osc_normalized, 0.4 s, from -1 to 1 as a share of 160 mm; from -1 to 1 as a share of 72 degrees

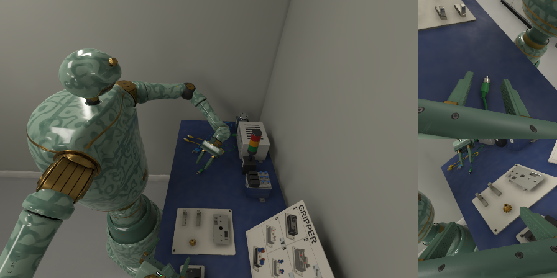R 319 -323 126, 24 83 -50, 88 -40 -24, 110. L 410 125 54, -51 -61 -60, -77 64 0, 49. Base. Camera 418 -552 835, 2 75 -66, 100 0 3

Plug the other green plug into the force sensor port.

[0.000, 0.000, 0.000, 0.000, 0.000, 0.000, -1.00, -0.033, -0.020, -0.177, 0.000, 0.001, -0.033, 0.46, 0.000, 0.000, 0.000]
